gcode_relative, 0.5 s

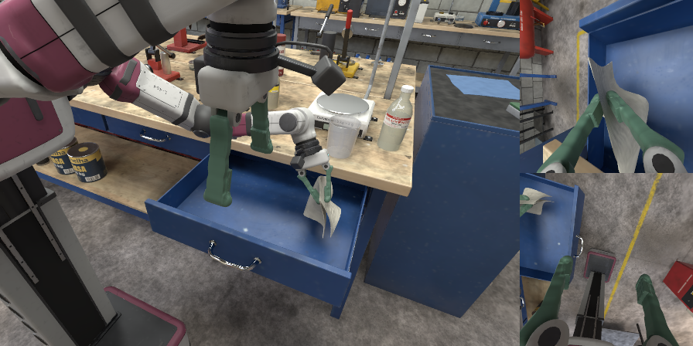R 526 37 1180, 0 0 -100, 0 -100 0, 100. L 586 378 882, 51 -33 -79, -86 -27 -44, 3. Camera 655 -215 1379, -31 74 -59, 91 41 3

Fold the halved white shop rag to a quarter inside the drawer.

T2 G91 G1 X17.3 Y18.9 Z7.2 A6.0 B-17.7 C-2.8 S0.0
